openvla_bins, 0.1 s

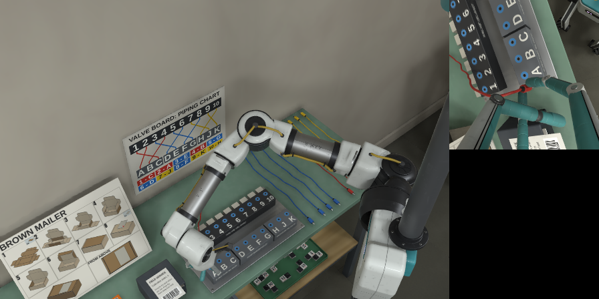R -53 364 1631, 7 36 93, -24 91 -33, 38, tips 0 54 154, 11 3 200, -11 3 200. Base. Camera 1565, -2 -67 -74

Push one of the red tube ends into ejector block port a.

129 129 134 131 128 126 34 128 128 128 128 128 128 128 128 128 128 128 128
